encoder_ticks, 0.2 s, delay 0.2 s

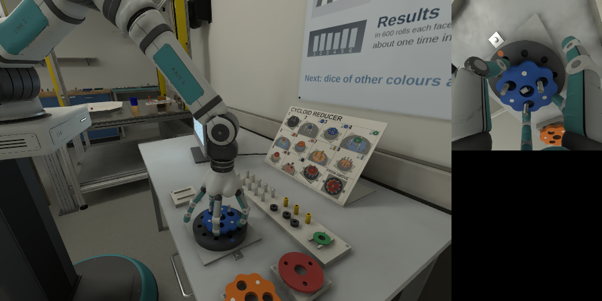R joints 25 53 92 0 39 54, 566 -237 59, -5 2 -100, 20 -98 -3, 96, tips 0 -57 147, 89 -29 145, 33 44 146, -33 45 147, -89 -29 145. Torso joints 671. Base. Camera 464 -688 436, 24 90 -37, 96 -27 -3
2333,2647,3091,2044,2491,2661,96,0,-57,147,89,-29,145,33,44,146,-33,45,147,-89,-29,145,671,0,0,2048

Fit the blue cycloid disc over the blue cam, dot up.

2334,2659,3087,2049,2489,2654,81,0,-33,142,89,-29,145,16,27,141,-17,29,143,-89,-29,145,671,0,0,2048
